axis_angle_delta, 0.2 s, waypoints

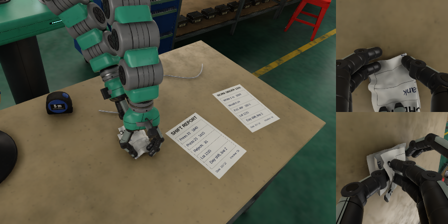R 751 -14 34, 72 -12 -69, 68 -14 72, 0, tips 0 -6 147, 12 6 148, -12 5 148. L 824 -44 17, 20 -8 -98, -45 -89 -2, 27, tips 0 22 145, 12 -22 146, -12 -23 145. Camera 1099 -372 602, -39 60 -70, 74 66 14

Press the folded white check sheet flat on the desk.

right position: 0.3 0.0 0.1; rotation: 0.05 -1.00 0.00 0.9; thumb: 0.0 0.9 -0.4; index: 0.0 -0.7 -0.3; middle: 0.0 -0.9 -0.4
left position: -0.1 -0.1 -0.9; rotation: -0.81 0.59 0.04 0.4; gripper: 2.9; thumb: 0.0 0.2 0.1; index: 0.0 0.0 0.0; middle: 0.0 0.0 0.2
